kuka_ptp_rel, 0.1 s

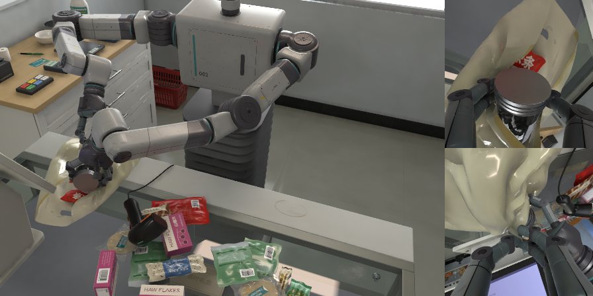R joints 90 76 -81 122 -116 52 151, 567 -250 1079, 72 22 -66, 0 95 31, 0, tips 0 -4 146, 12 6 147, -12 4 146. L joints 75 -16 -44 36 -123 80 -20, 625 -227 1003, 4 -46 -89, 51 -75 41, 55, tips 0 38 144, 12 -32 146, -12 -35 147. Torso joints 280. Camera 1291 410 1785, -75 -25 -61, -34 94 3

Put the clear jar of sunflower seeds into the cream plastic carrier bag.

L: GRIP(40.0)
L: SET_thumb({thumb_x 0.0, thumb_y 14.9, thumb_z 5.0})
L: SET_index({index_x 0.0, index_y -15.0, index_z 4.1})
L: SET_middle({middle_x 0.0, middle_y -14.5, middle_z 4.1})
